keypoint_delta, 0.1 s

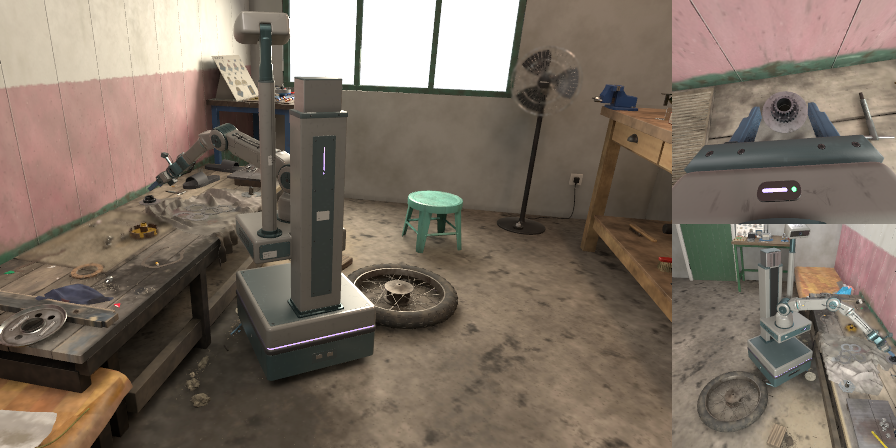R -852 664 2210, -76 61 22, 28 -1 96, 68. Base. Camera 750, 1 35 94, 100 -3 0

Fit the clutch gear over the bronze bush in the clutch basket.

R496504501499499500498499500
